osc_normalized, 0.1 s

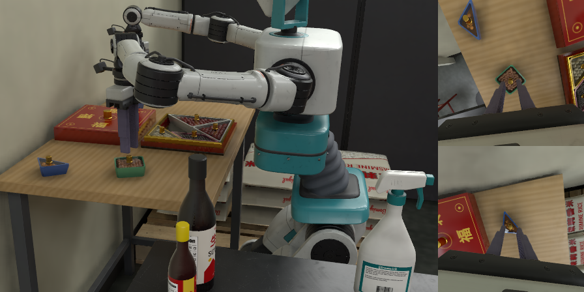R 624 -345 80, 5 -2 -100, -35 -94 0, 32. L 449 175 74, 0 0 -100, -17 -99 0, 31. Base. Camera 3 1379 562, 16 -92 -36, -98 -18 3

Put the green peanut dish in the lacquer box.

[0.000, 0.000, 0.000, 0.000, 0.000, 0.000, 0.50, 0.000, 0.001, -0.033, 0.001, 0.000, -0.014, 0.52, 0.000, 0.000, 0.000]
